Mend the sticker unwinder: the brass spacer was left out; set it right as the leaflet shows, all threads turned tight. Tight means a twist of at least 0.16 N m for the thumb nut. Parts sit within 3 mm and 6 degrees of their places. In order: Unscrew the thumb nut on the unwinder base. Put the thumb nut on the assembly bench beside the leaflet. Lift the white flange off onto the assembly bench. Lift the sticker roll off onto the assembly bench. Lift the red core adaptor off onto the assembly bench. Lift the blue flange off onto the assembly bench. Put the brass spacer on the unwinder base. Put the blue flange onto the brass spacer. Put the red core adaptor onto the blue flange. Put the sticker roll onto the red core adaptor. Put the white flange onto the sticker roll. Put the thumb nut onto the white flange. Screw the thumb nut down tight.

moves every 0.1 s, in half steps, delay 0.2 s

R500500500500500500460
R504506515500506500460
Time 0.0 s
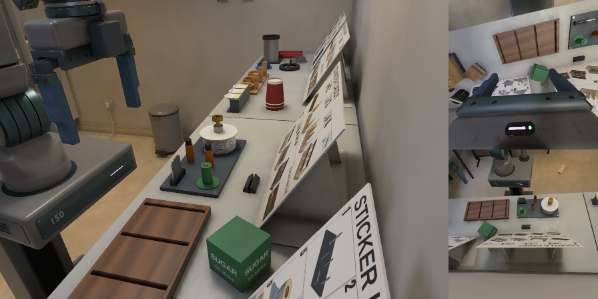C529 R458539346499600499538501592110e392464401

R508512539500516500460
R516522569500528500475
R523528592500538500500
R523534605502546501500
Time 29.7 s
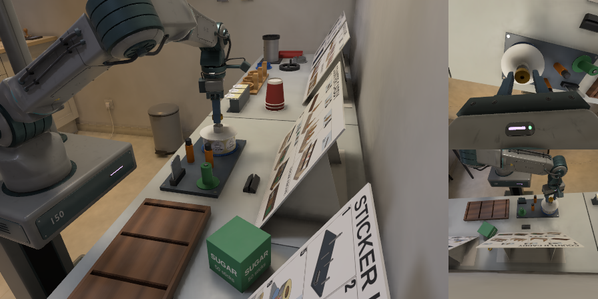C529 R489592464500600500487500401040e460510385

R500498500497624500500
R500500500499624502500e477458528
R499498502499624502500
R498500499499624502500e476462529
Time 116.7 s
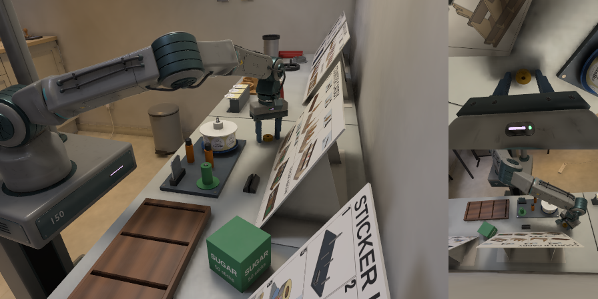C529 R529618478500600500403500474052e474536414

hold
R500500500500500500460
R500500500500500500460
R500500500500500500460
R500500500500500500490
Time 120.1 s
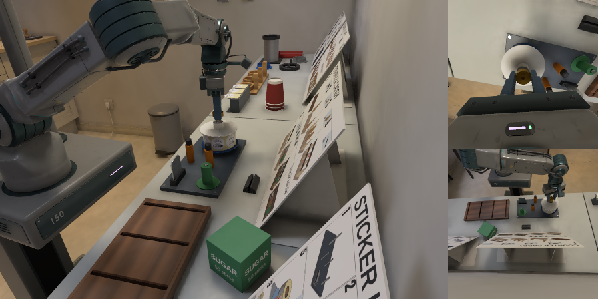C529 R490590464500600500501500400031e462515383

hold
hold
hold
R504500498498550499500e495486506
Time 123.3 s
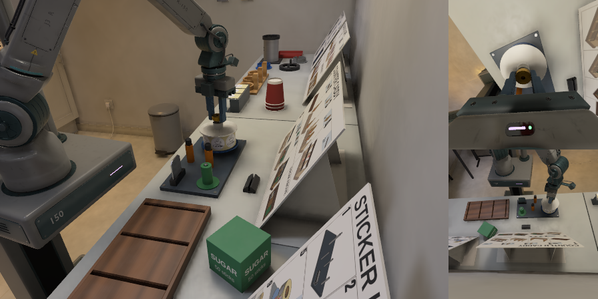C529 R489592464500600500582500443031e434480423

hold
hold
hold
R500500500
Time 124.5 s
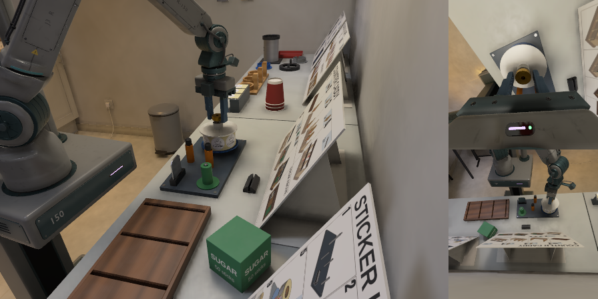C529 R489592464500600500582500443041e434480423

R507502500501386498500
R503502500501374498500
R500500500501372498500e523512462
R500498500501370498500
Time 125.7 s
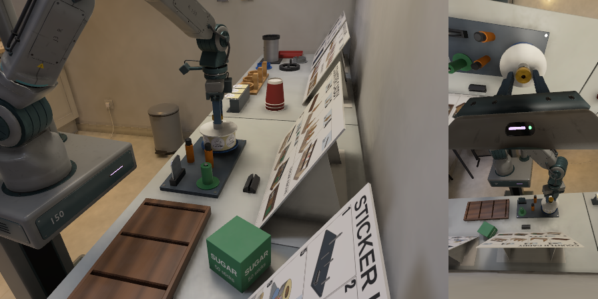C529 R490592465500600500474500597041e446489403

R497500500501372498500
R501500498501372498500
R498500499501372498500e529542464
R500500500501372498500
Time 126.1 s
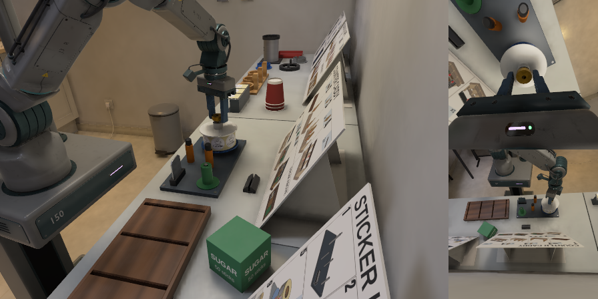C529 R490592464500600500409500541041e451495396

R500500500501372498500
R500500500501370498500e526544469
R498500499501370498500
R500500497501372498500e525548474
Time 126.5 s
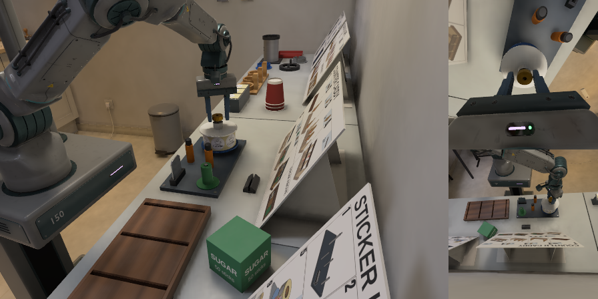C529 R490592465500600500406500465041e457504389

R500500500501372498500
R499500502501372498500
R500500500501402498500e516536485
R500500500501450498500
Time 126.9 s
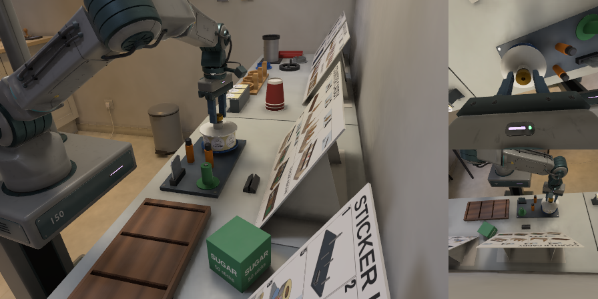C529 R490592465500600500479500402041e461513385

hold
R500500500500498500500
hold
hold
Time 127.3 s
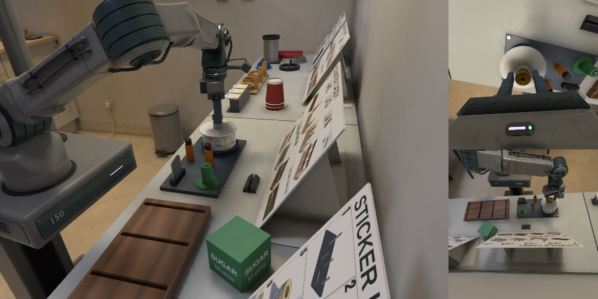C529 R490592465500600500501500400041e463516383

R500500500500502500460
hold
R500500500500500500500
hold
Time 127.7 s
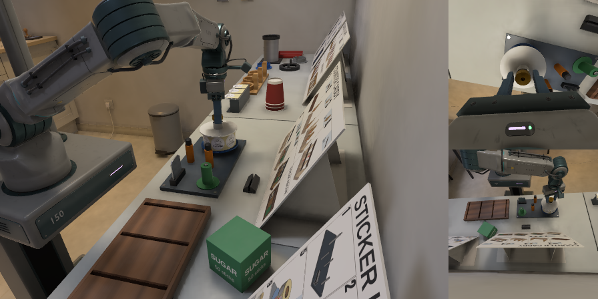C529 R490592465500600500501500400041e463516383

hold
hold
R498500499500512500500
R498500499500554500500
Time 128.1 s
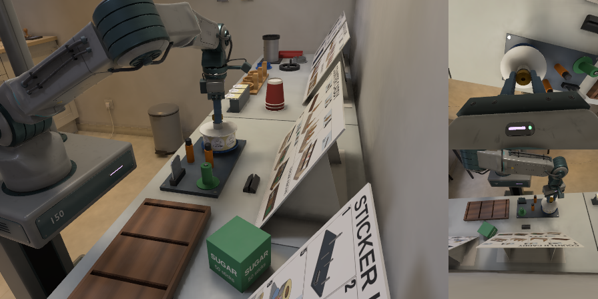C529 R490592465500600500501500400031e463516383

R498500499499598502500e484464515
R498500499499624502500
R500500500498628503500e479458522
R500500500498630503500
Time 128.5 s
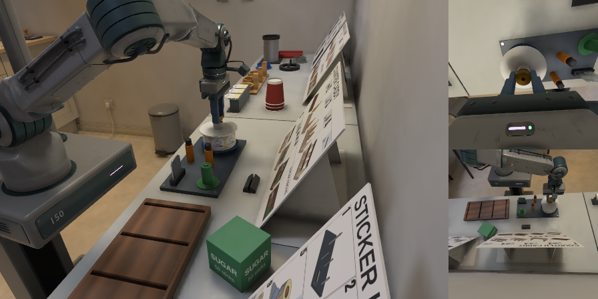C529 R490592464500600501448501414031e460510385

R502500501498630503500e478458529
R502500504497628500500
R503500502497628500500e476460535
R505500504499628502500
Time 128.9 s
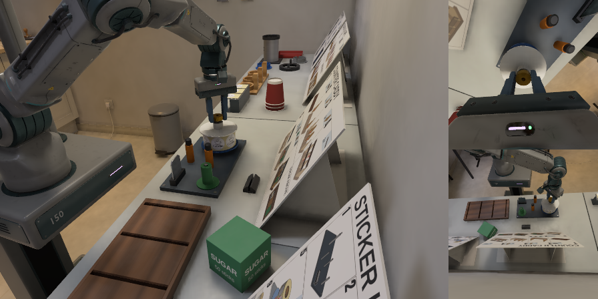C529 R489592464500600500401500486031e455501391

R505500504499630502500
R506500505499630502500e476466539
R508500503499630502500e477470538
R508500503500628500500e475472536
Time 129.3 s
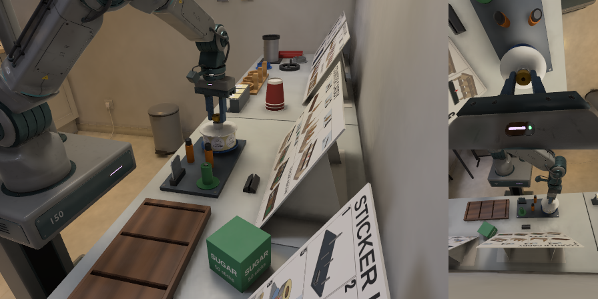C529 R489592464500600499427500568031e449493398

R507500500500628500500e474472538
R507500500500630500500
R507502500500630500500
R507502500500630500500e477480538
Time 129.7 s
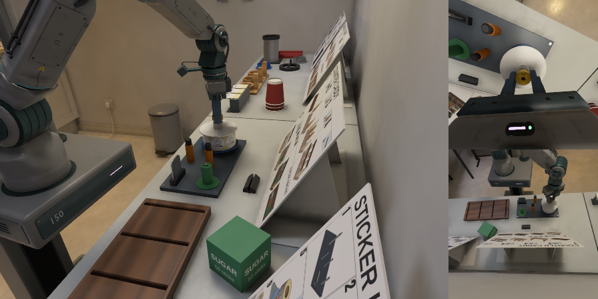C529 R489592465499600500507500600031e444487406

R508502499499628502500
R508502499497628500500
R507502498497628500500
R507502498497630500500e481490536
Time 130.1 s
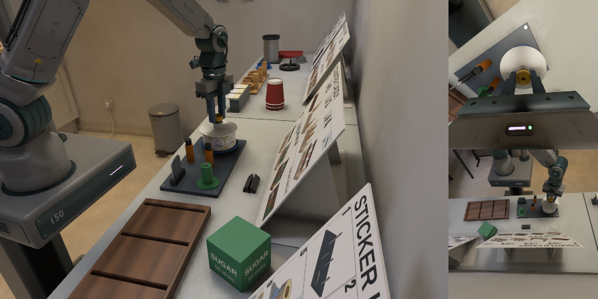C529 R489592465499600501582500558031e440483414

R507502498497630500500
R507502498497630500500
R507502498499618502500
R507502498499574502500
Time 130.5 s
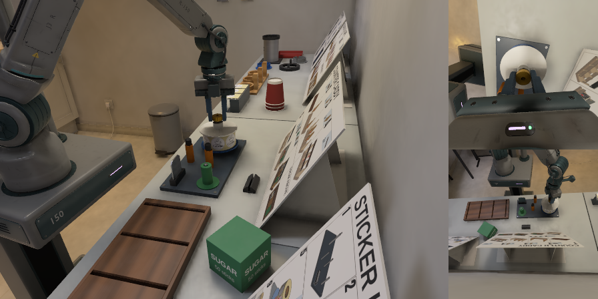C529 R489592465500600500593500462031e435481421

R505502496499530502500
hold
hold
R501500498500500500500
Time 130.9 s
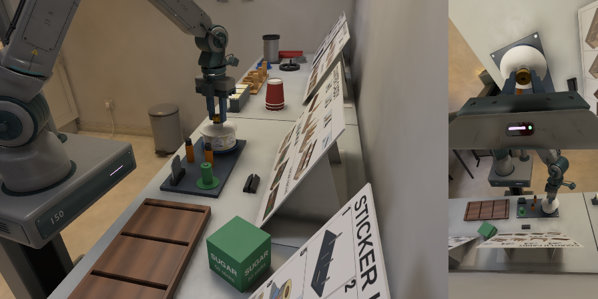C529 R489592465500600500582500442031e433480424

hold
hold
R501500498
R500500500500500500500
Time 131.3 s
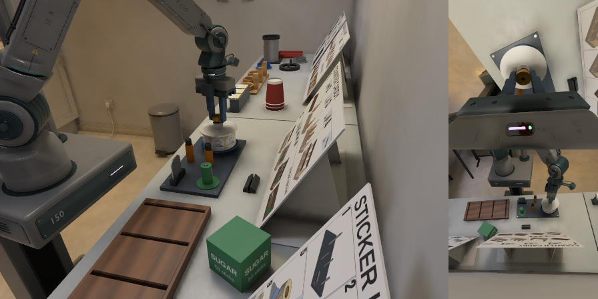C529 R489592465500600500581500442031e433480424

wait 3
R500500500500500500510
hold
R500500500500498500500
R501500498500462500500
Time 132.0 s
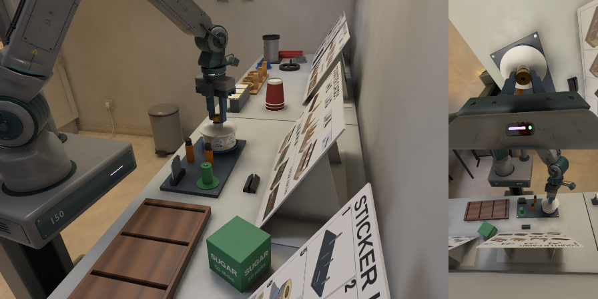C529 R489592465500600500581500441041e433480424

R504502498500414500500
R504502498500380500500
R501502498500372500500
R500498500501370498500e522512461
